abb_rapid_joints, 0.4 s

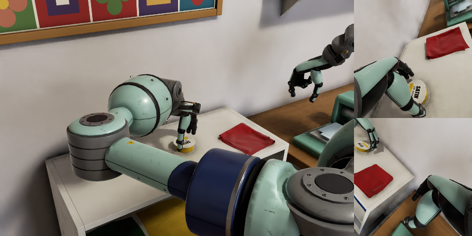R joints 73 74 -65 115 -106 66 -155, 529 -332 129, -1 0 -100, 96 29 -1, 28, tips 15 17 124, 15 76 126, 6 44 74, -10 41 66. L joints 85 27 -92 82 86 -48 0, 628 28 39, 0 0 -100, -58 81 0, 80, tips 15 -1 125, 21 -95 126, 4 -96 125, -13 -97 122. Torso joints 369. Camera -82 498 566, 75 -46 -48, -52 -85 0
T_ROB_R: MoveAbsJ [73.0,73.9,-64.5,114.9,-105.8,66.1,-154.8], vmax, fine, tool0;
T_ROB_R: g_MoveTo 28.0;
T_ROB_R: Set_thumb [14.7,17.1,124.2];
T_ROB_R: Set_index [14.7,76.4,125.5];
T_ROB_R: Set_middle [6.2,43.7,74.1];
T_ROB_R: Set_ring [-9.9,40.6,65.6];
T_ROB_L: MoveAbsJ [85.3,27.5,-92.3,81.8,85.9,-47.5,0.4], vmax, fine, tool0;
T_ROB_L: g_MoveTo 80.3;
T_ROB_L: Set_thumb [15.2,-0.5,125.2];
T_ROB_L: Set_index [21.2,-95.2,125.9];
T_ROB_L: Set_middle [3.9,-96.4,125.2];
T_ROB_L: Set_ring [-12.5,-96.8,121.7];
Set_torso [369.3];

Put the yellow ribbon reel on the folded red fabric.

T_ROB_R: Set_thumb [14.8,17.1,124.2];
T_ROB_R: Set_index [14.6,76.2,125.5];
T_ROB_R: Set_middle [6.1,43.2,74.2];
T_ROB_R: Set_ring [-9.9,40.2,65.3];
T_ROB_L: MoveAbsJ [83.5,27.1,-92.6,81.1,84.7,-46.1,0.1], vmax, fine, tool0;
T_ROB_L: g_MoveTo 84.3;
T_ROB_L: Set_thumb [15.1,3.1,124.8];
T_ROB_L: Set_index [21.2,-97.3,125.8];
T_ROB_L: Set_middle [3.8,-95.8,125.2];
T_ROB_L: Set_ring [-12.6,-97.0,121.8];
